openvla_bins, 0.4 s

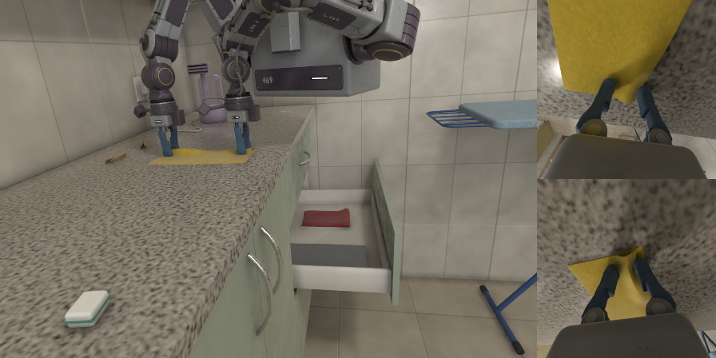R -249 -76 887, 8 94 33, 21 -34 92, 22. L -60 -79 845, 9 94 32, 21 -34 92, 30. Base. Camera 1115, -9 -94 -33

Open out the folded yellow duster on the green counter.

127 132 121 128 127 128 21 127 132 122 129 128 128 48 128 128 128
